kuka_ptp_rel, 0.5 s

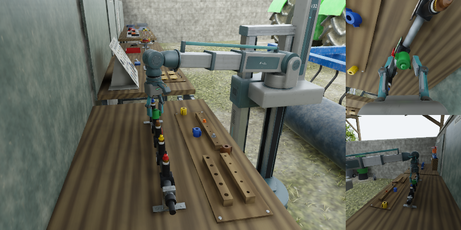R joints 73 97 140 140 0 -97 78, 265 -703 142, 0 0 -100, 48 -88 0, 46. Torso joints 651. Camera 1237 -783 568, -90 15 -41, 16 99 -1

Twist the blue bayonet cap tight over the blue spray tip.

PTP_REL {A1 -1.36, A2 2.70, A3 -20.4, A4 -20.5, A5 0.02, A6 -2.63, A7 -15.81}
GRIP(64.2)
